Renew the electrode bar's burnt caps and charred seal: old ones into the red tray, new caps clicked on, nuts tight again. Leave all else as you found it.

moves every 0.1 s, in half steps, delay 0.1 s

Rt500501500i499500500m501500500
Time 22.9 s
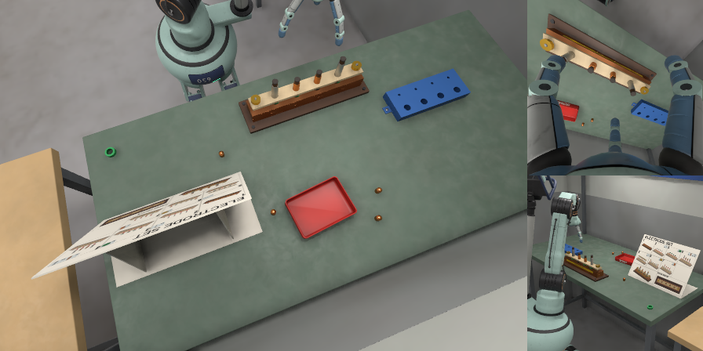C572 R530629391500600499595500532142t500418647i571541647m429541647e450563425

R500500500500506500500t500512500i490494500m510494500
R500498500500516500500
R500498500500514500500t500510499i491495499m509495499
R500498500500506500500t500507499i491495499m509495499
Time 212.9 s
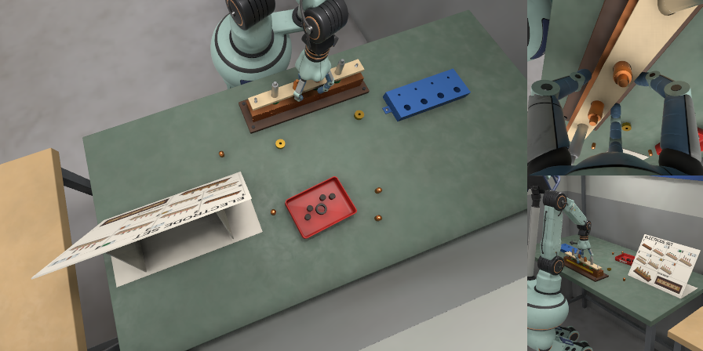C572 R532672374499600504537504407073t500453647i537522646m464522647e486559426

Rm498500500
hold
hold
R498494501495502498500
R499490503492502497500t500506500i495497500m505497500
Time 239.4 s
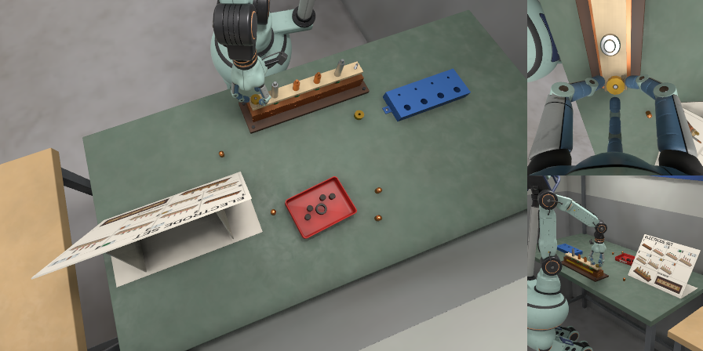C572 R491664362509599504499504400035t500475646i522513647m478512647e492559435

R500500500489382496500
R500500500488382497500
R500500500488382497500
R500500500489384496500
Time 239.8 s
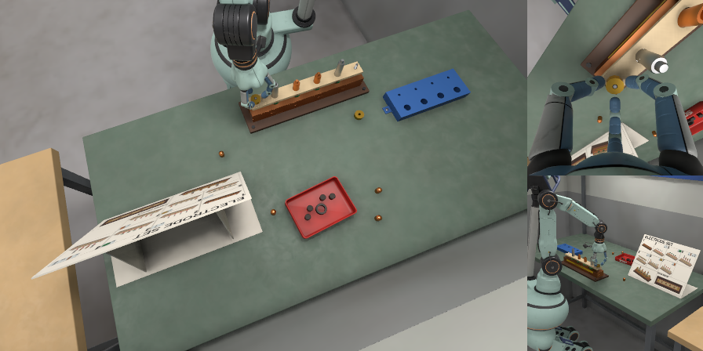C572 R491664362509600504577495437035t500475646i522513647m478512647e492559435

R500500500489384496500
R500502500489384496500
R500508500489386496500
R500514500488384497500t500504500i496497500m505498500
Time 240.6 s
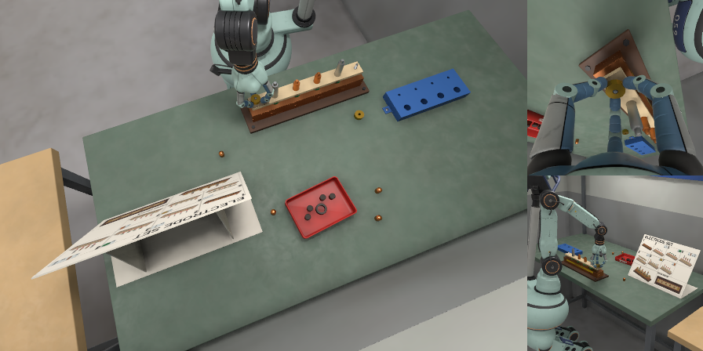C572 R491667362510599504558491581027t500479647i518511647m481511647e492559433

Rt500506497i491495495m510495495
Rt500508495i489493493m514493493
R500500500500510500500t500508497i489493495m513494494
R500498500505550502500
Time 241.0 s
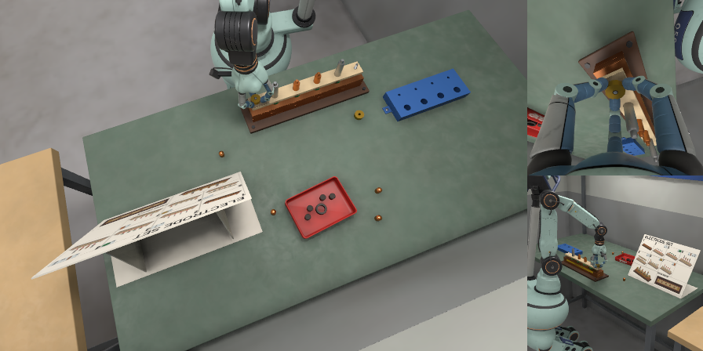C572 R492668362509599504559491580024t500480646i517510646m483510646e492559433

R500498500510592502500
R500498500511612504500i488494494m512493494
R498498501511618504500t500509496i485493493m513491493
R498498501512616503500t500511495i484493491m514490492
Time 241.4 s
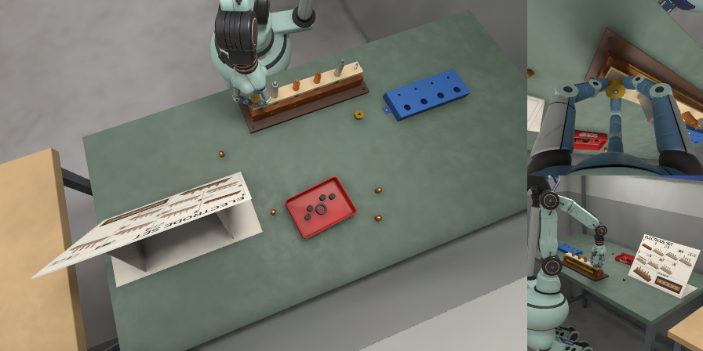C572 R492668362509600503598490514024t500480646i518509647m483510646e492559433

R500498500512616503500i483492491m515490492
R500498500512616503500
R501498502512616503500
R501498502512618503500
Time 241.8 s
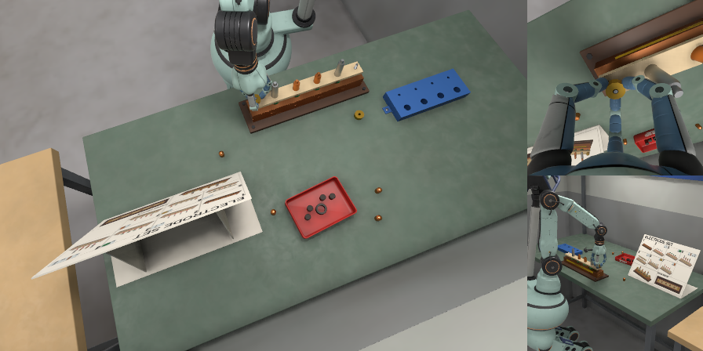C572 R492668362509599504574496433024t500480646i518509646m484510646e491559433

R500498500512618503500
R500498500512616503500
R501498502512618503500
R501498502512618503500i483493491m513491493
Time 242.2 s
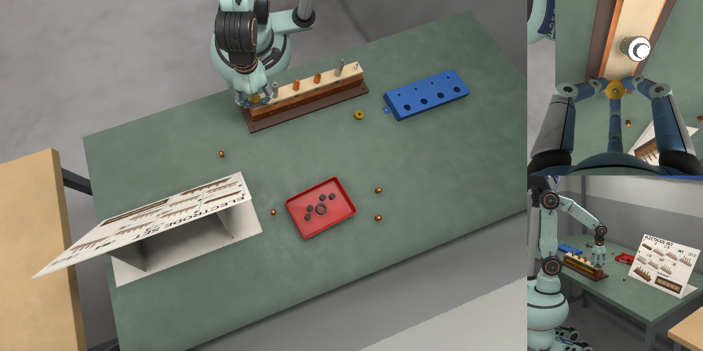C572 R491668362509600504494504400024t500480646i518509646m484510646e492559433

R501498502512618503500
R500498500512616503500
R500498500512618503500
R500498500511618504500
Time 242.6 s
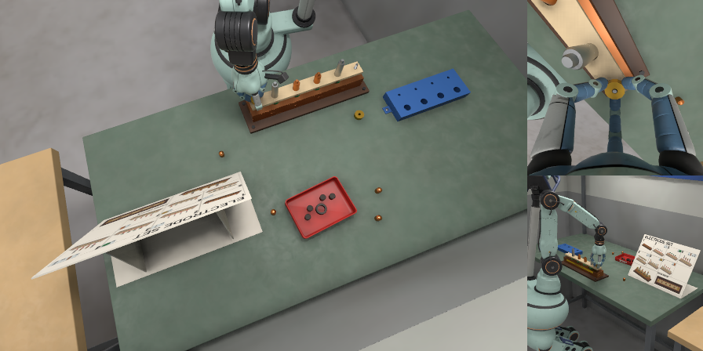C572 R491668362509599504418510443024t500479646i518509646m483509646e491559433

R500498500511616504500
R500498500512618503500
R500498500512616503500t500510496i488495495m510494496
R500498500511618504500t500503499i496498499m504498499
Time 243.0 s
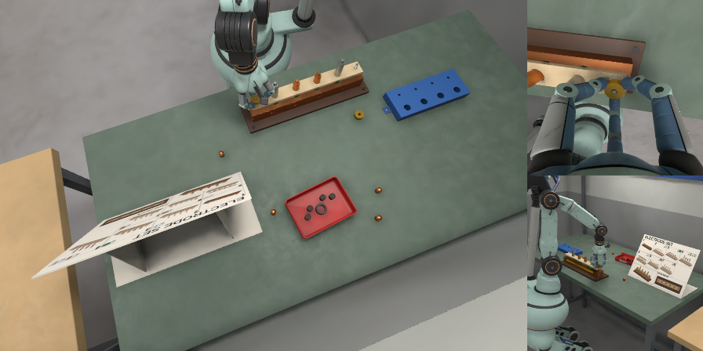C572 R491668362509599505404507528024t500479646i517509646m483509646e491559433

R500498500508600503500t500499500i501500500m500501500
R500492500502518499500t500497500i503501500m498501499
R502484499494432496500t500497500i503502500m498501499
R502484499489390496500
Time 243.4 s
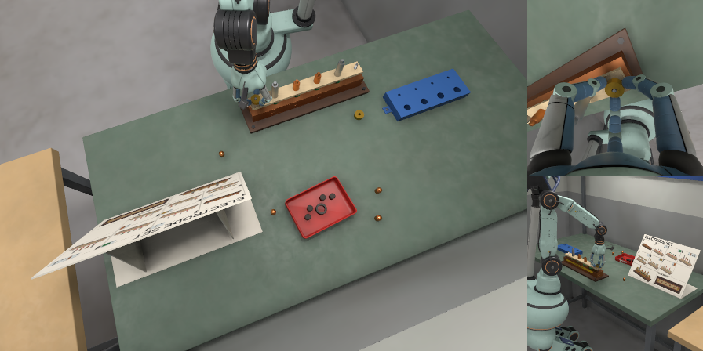C572 R491666362510599504415506552029t500477647i520510646m481511646e492559433

R500488500488384497500
R500494500488384497500t500499500i501501500m498501500
R500498500489384496500i501501500
R500500500489382496500m498501501
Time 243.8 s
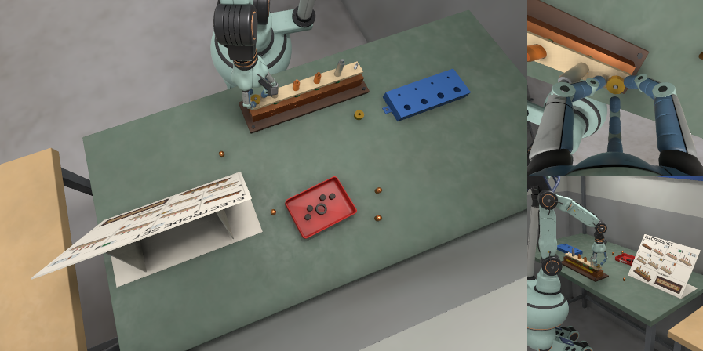C572 R492664362509600504406510467033t500475647i521511646m479511646e492559435

R500500500489384496500i501501501
R500500500489384496500i501501500
R500500500489384496500m500501500
R500500500489384494500
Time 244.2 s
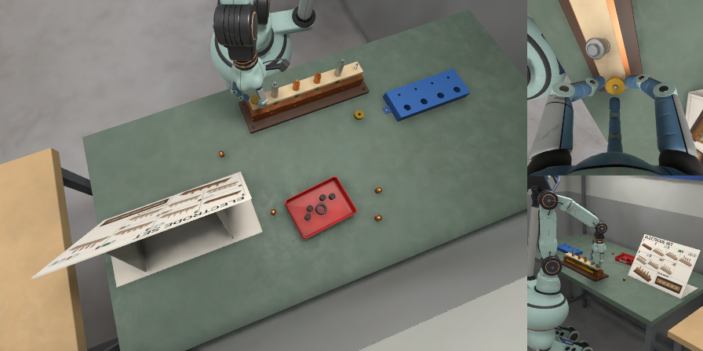C572 R492664362509600504478506403035t500475647i522512646m478512647e492559435

R500500500489386494500
R500500500488382497500
R500500500488384497500
R500500500489384496500
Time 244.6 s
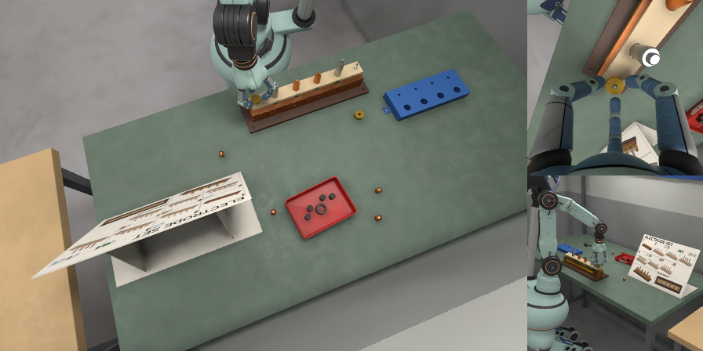C572 R492664362509599504561497421035t500475647i523513646m478513647e492559435

R500500500489382496500
R500500500488382497500
R500502500488384497500
R500508500489384496500
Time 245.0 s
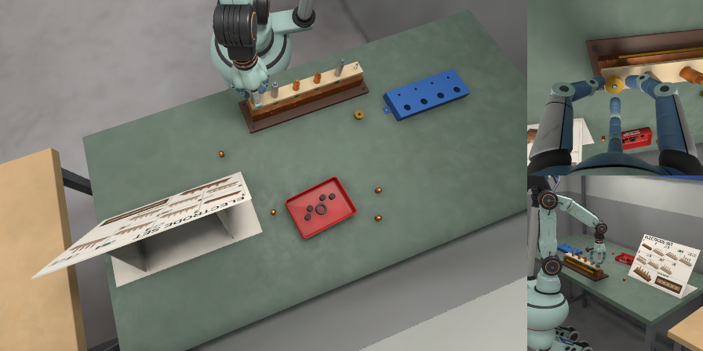C572 R492664362509599504600491498035t500475647i523513646m478513647e492559435

R500514500489382496500t500505500i496498500m504497500
R500516500488384497500
R500514500489400496500t500505500m505497500
R498506501497480499500t500501500i496498500m505497500
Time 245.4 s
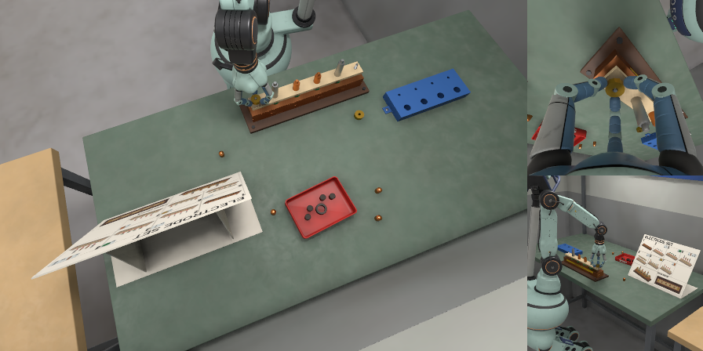C572 R492667362509599504573491568028t500478647i520511646m481511647e492559434

R498502501508570503500m501500500
R501500502511610504500t500504499i497499499m504497498
R500502500511618504500t500509496i491496496m510493494
R500502500511618504500t500514494i485493492m516489491
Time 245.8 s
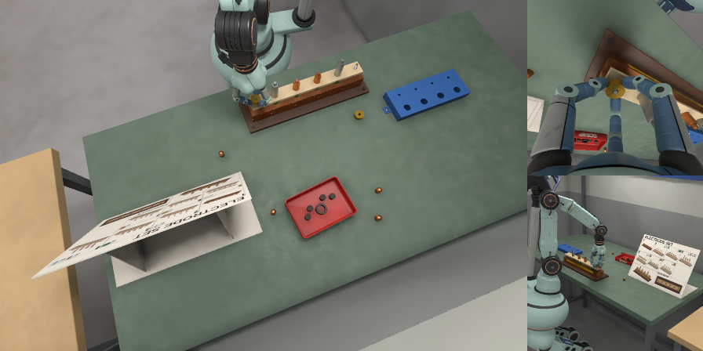C572 R491667362509599504596490526026t500479647i519510647m482511647e492559433

R500500500512618503500t500514493i484492491m517488490
R500500500512616503500t500513494m516489491
R500500500512618503500
R500498500512614503500m515489492
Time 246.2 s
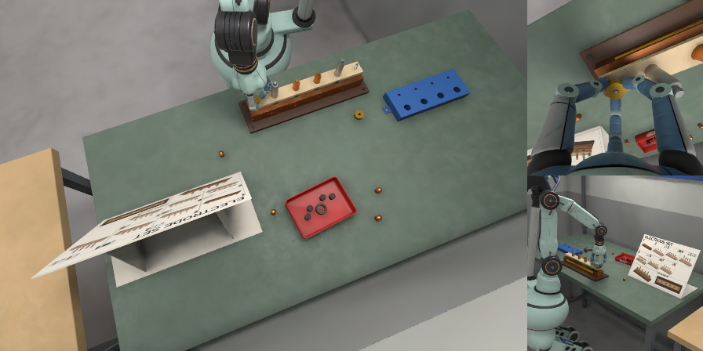C572 R491668362509599504573496432024t500480646i518509646m483511646e492559433

R500498500512618503500i484493492
R500500500512618503500
R500500500511616504500
R500500500512618503500
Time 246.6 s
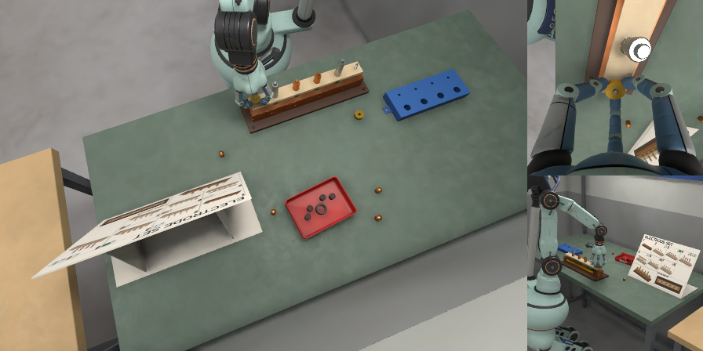C572 R491668362509600504493504400024t500480646i518509646m483510646e491559433

R500498500512616503500
R500500500512614503500
R500500500512616503500t500514494m514489493
R500498500512618503500
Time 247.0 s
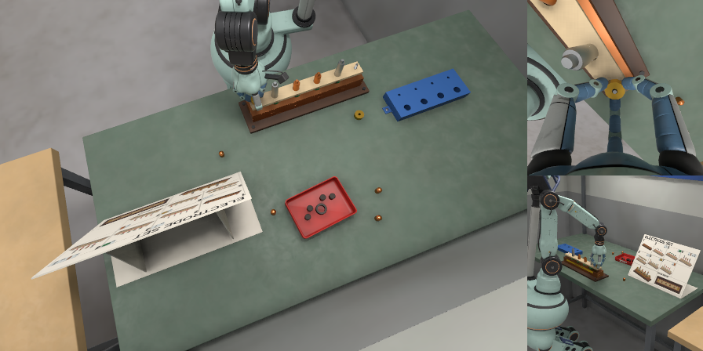C572 R491668362509599504425510434024t500480647i518509646m483509646e491559433

R500500500511616504500
R501500502511616504500
R501498502512618503500
R500500500512618503500
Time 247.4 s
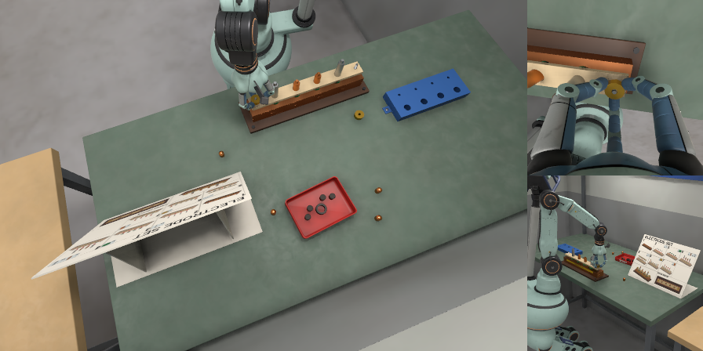C572 R491668362509600504404508528024t500480647i517510645m482509646e491559433

R501500502511616504500t500511495i490494495m512493494
R501498502511618504500t500504499i497498499m505497498
R501498502510610502500t500499500i501500500m499500500
R500500500507566501500t500497500i502502500m497501500
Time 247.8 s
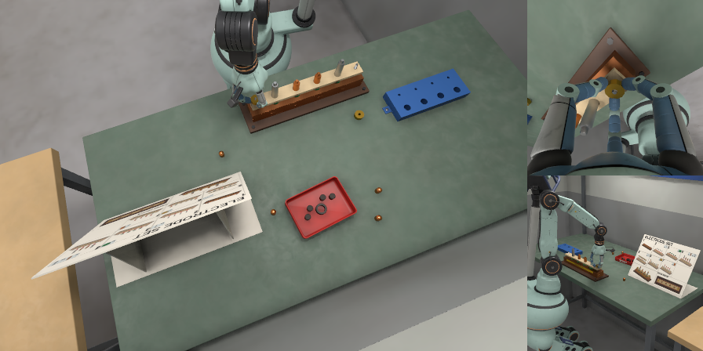C572 R491668362509600504459501591026t500479647i518510645m481510647e492559433

Rt500496499i503502500m496502499
hold
R500500500500500500500t500497500m498501500
Rt500499500m499501500
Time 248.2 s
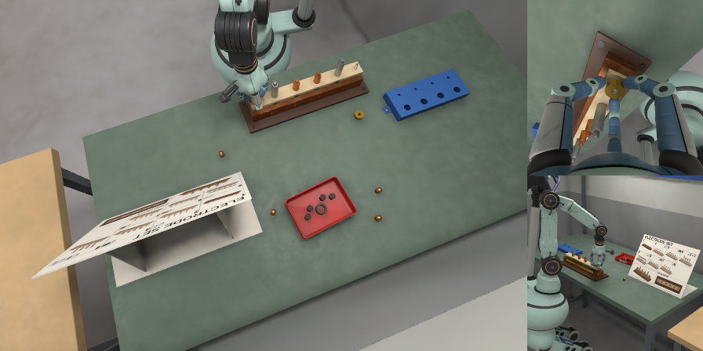C572 R491668362509599504469499595033t500475646i520512645m478511646e492559433

R500498500500492500500i501501501
R500492500495450498500m500501500
R500486500489406496500i501501501
R500484500488386497500
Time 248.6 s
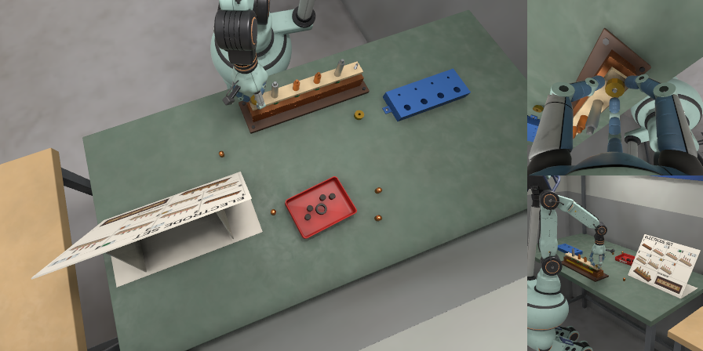C572 R491666362510599504437503578035t500474647i522513646m477512646e492559434

R500488500489384496500
R500494500489382496500
R499498498489384496500
R500500500488384497500
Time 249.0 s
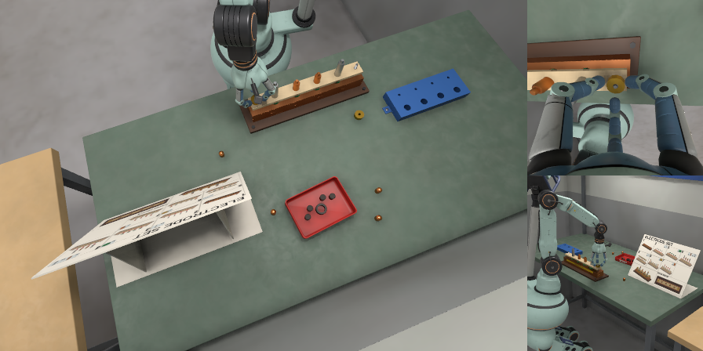C572 R491664362509599504400509499035t500474647i522513647m478512646e492559435

R500500500488386497500
R500500500489384496500
R500500500489384496500
R500500500489382494500
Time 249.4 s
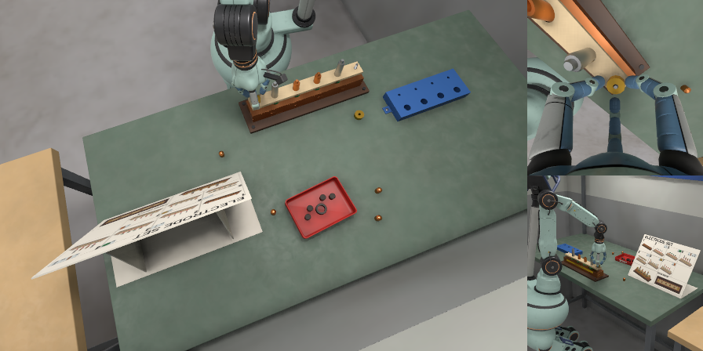C572 R491664362509600504437509423035t500474647i522513647m478512646e492559435

R500500500489382496500
R500500500489384496500
R500500500489382496500
R500500500488384497500
